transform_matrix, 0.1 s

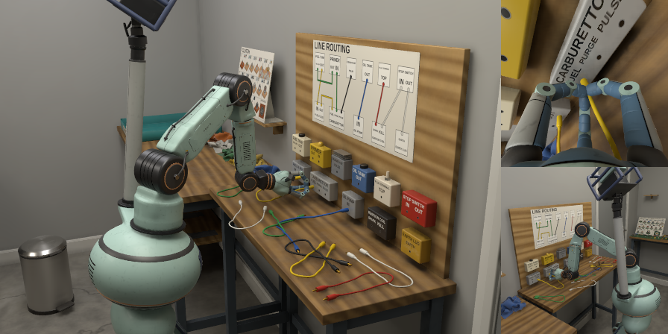R 558 209 48, 97 -1 -24, -24 0 -97, 1, tips 0 -2 132, 8 6 133, -11 7 133. Base. Camera -287 -1497 714, 33 90 -29, 94 -35 -2
matrix: -0.011 -0.245 0.970 0.558 -1.000 0.001 -0.012 0.209 0.002 -0.970 -0.245 0.048; gripper: 0.001; thumb: 0.000 -0.002 0.132; index: 0.008 0.006 0.133; middle: -0.011 0.007 0.133
base: 0.000 0.000 0.000

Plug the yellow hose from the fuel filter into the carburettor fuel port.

matrix: -0.012 -0.244 0.970 0.566 -1.000 0.003 -0.011 0.207 0.000 -0.970 -0.244 0.047; gripper: 0.000; thumb: 0.000 0.000 0.133; index: 0.003 0.002 0.132; middle: -0.010 0.006 0.133
